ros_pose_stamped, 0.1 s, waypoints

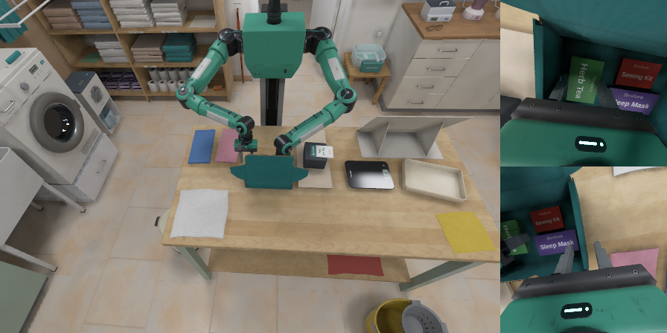R 667 -121 962, 26 0 -97, 0 -100 0, 40. L 708 58 904, 14 0 -99, 0 -100 0, 54. Base. Camera 1433 0 1988, -58 -8 -81, -7 100 -5
right_pose: {position: {x: 0.6674, y: -0.1207, z: 0.9623}, orientation: {x: 0.991, y: 0.000, z: 0.131, w: 0.001}}
right_gripper: {position: 0.0401}
left_pose: {position: {x: 0.7079, y: 0.0582, z: 0.9036}, orientation: {x: 0.997, y: -0.002, z: 0.071, w: 0.001}}
left_gripper: {position: 0.0544}
base: {forward: 0.0000, left: 0.0000, turn_left: 0.000}

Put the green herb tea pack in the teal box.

right_pose: {position: {x: 0.6674, y: -0.1208, z: 0.9623}, orientation: {x: 0.992, y: 0.000, z: 0.127, w: 0.001}}
left_pose: {position: {x: 0.7093, y: 0.0578, z: 0.8987}, orientation: {x: 0.997, y: -0.002, z: 0.071, w: 0.001}}
left_gripper: {position: 0.0485}
base: {forward: 0.0003, left: -0.0003, turn_left: 0.000}
